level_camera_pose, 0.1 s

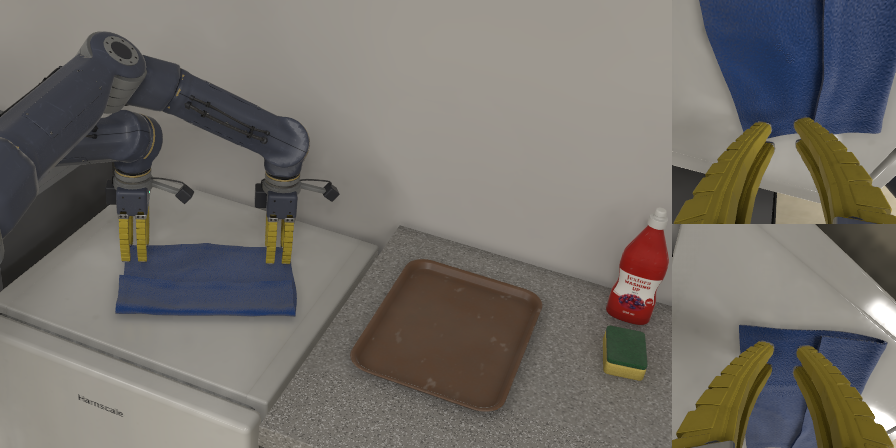R -22 1032 1474, 0 100 0, 9 0 -100, 28. L -286 1032 1448, 0 100 0, 9 0 -100, 28. Camera 1072, 5 54 84, 100 -9 0
R494758618500600500509500400028 L429758612500600500509500400028

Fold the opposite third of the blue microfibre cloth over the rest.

R494757626500600500509500400027 L428757620500600500509500400027
